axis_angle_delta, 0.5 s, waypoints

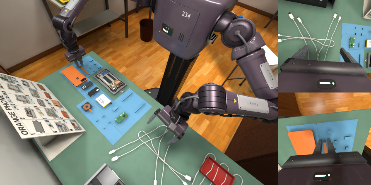R 434 -449 23, 0 0 -100, -100 0 0, 18. L 451 223 126, 39 -15 -91, -3 -99 15, 110. Base. Camera 676 269 719, -43 -35 -83, -69 72 6

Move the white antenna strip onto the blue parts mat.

right position: -0.8 5.6 3.3; rotation: 0.75 -0.64 -0.17 0.2; gripper: 0.9
left position: 0.0 0.0 0.0
base: 0.0 0.0 0.0
